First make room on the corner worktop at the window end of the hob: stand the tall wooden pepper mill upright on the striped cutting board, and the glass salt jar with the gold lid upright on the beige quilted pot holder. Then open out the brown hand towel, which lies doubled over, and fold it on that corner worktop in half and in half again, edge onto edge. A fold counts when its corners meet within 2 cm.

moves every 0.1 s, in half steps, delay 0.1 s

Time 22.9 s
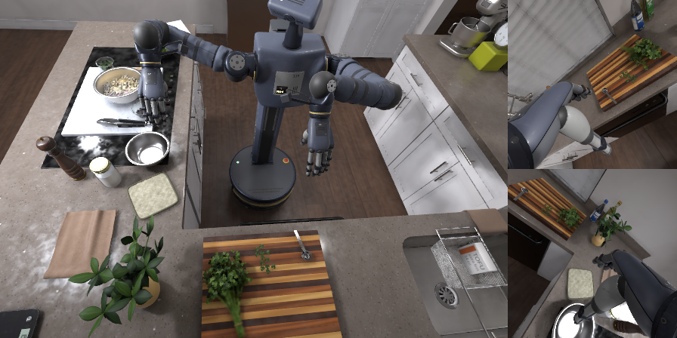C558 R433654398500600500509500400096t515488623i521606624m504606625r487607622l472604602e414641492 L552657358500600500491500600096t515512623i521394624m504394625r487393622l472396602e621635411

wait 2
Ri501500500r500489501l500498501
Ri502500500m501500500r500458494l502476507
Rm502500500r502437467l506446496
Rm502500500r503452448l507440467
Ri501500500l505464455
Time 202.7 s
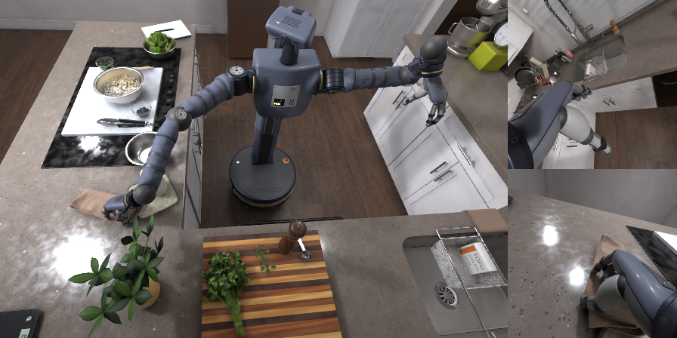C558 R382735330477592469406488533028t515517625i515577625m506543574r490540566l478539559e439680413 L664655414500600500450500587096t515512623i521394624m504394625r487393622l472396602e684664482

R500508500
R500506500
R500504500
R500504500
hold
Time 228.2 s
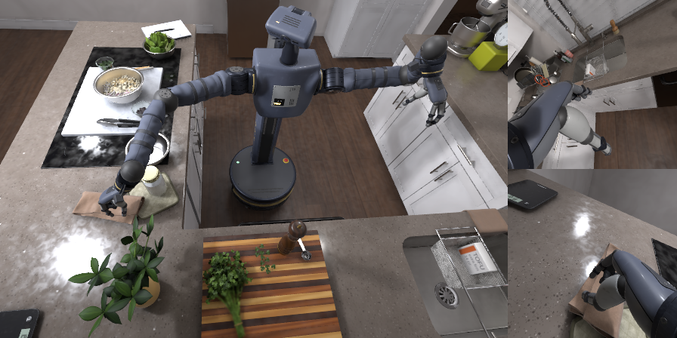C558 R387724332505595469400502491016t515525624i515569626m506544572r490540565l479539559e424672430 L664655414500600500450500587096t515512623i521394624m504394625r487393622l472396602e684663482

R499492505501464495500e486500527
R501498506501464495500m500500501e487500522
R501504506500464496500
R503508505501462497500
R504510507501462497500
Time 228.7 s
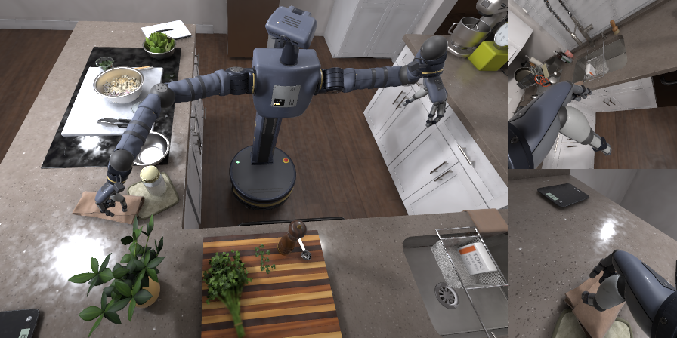C558 R387723334520594474411507456017t515524624i515569626m506544574r490540566l479539559e420673437 L664655414500600500450500587096t515512623i521394624m504394625r487393622l472396602e684664482

R503508505501462497500
R501508506501464497500
R503508505501464497500
R504510507501462497500
R506508506501462497500
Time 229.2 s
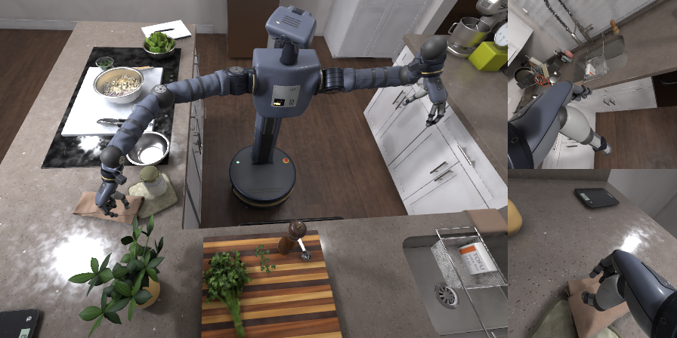C558 R389725336530594484431509428017t515524624i515570626m506544574r490540566l479539559e419676437 L664655414500600500450500587096t515512623i521394624m504394625r487393622l472396602e684664482

R505508504501466497500
R504506502499472498500
R503504501499482498500
hold
hold
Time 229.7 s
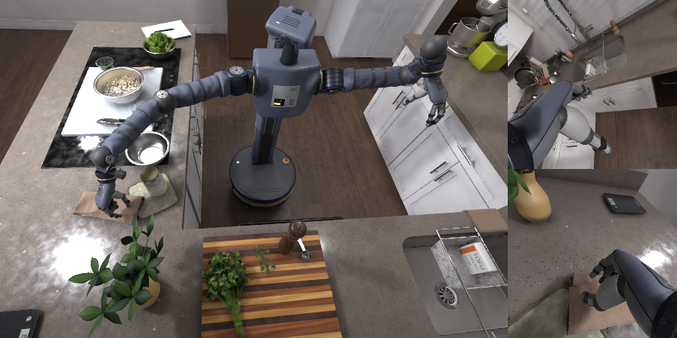C558 R390727337535593491450511414017t515524624i515570626m506544574r490540566l479539559e421678433 L664655414500600500450500587096t515512623i521394624m504394625r487393622l472396602e684664482

hold
R502510503501498502500
R504522507501496502500
R503524505501496502500
R502520503
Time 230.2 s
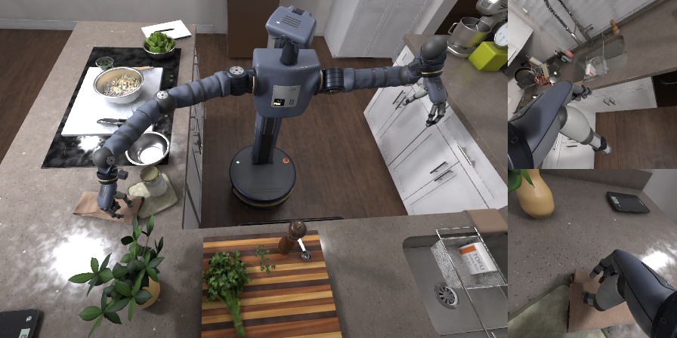C558 R390730338534594493452511413017t515524624i515570626m506544574r490540566l479539559e421679434 L664656414500600500450500587096t515512623i521394624m504394625r487393622l472396602e684664482

R501518502
R500514500
hold
R500504500
hold
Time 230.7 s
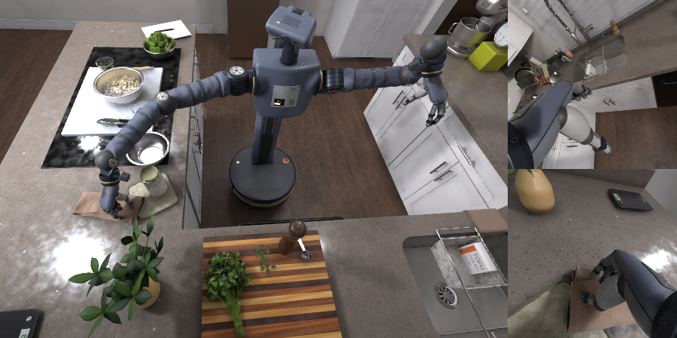C558 R391733338534594493453511413017t515524624i515570626m506544574r490540566l479539559e421681434 L664655414500600500450500587096t515512623i521394624m504394625r487393622l472396602e684664482

hold
R500500500
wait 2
R500500500494498501500
R501500502490498504500t500501500i500497500
Rt500508499i501491498m500500499r500500499l500500499
Rt501515497i502484496m500500497r500500497l500500498
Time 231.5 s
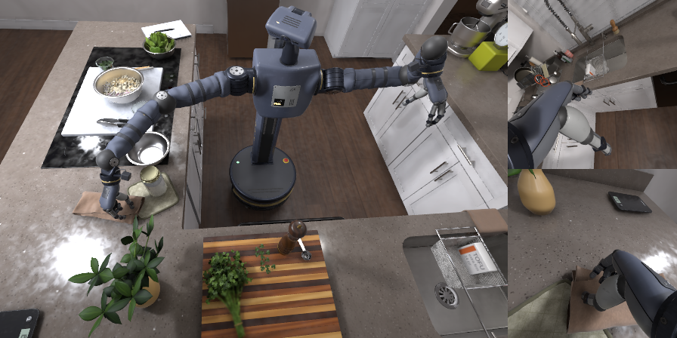C558 R391733338533594490453507412017t515524624i515569626m506544574r490540566l479539559e419681437 L664656414500600500450500587096t515512623i521394624m504394625r487393622l472396602e684664482

Rt501516496i502484495l501500497
R501500497t501513496i502488496m500500497r500500497
Rt501511496i502491497m500500497r500500497l501501497
Rt501510497m500500497
Rt501511497i502490497m500500497r500500497l500500498
